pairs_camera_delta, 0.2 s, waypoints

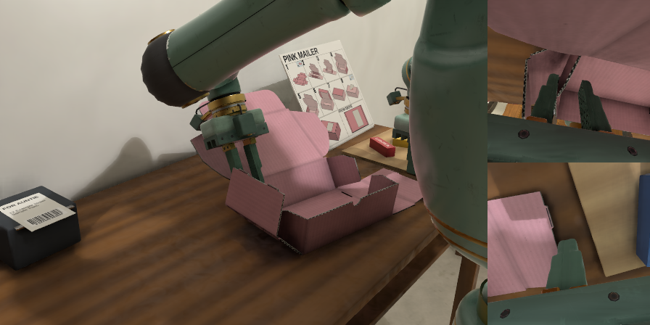R 363 10 1099, 1 92 38, 80 -23 56, 0. L 11 32 915, 29 96 -2, 80 -23 56, 26. Base. Camera 463, 0 -92 -38

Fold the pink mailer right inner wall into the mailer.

R: position x=+0 y=+0 z=+0 | L: position x=+3 y=+12 z=+0 rotation rx=-0.4 ry=+0.0 rz=+0.0 | base forward=+0 left=+0 turn_left=+0.0
